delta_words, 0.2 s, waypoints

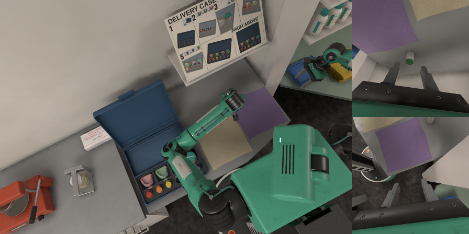R 465 1175 634, -41 91 -12, -27 0 96, 52. L 133 1254 609, 5 85 53, -99 -1 11, 50. Base. Camera 1365, -13 92 37, 99 14 0

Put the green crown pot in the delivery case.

R right 0 L right 6 down 22 away 29 tipnear 1 ccw 2 B500500500
